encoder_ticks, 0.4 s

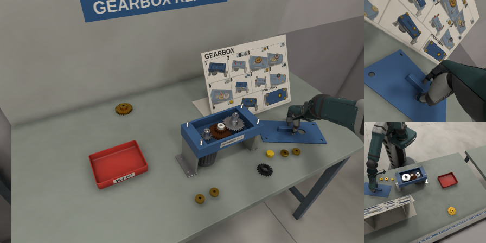R joints 71 41 81 20 -9, 296 -642 25, -9 -5 -99, 45 -89 0, 17, tips 15 25 124, 15 70 126, 6 43 74. Torso joints 480. Base. Camera 364 178 699, 33 -64 -69, -88 -48 3
2852,2518,2974,2274,1940,17,15,25,124,15,70,126,6,43,74,480,0,0,2048

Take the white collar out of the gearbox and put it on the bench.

2842,2458,2960,2348,1944,21,15,22,124,15,72,126,6,44,74,480,0,0,2048
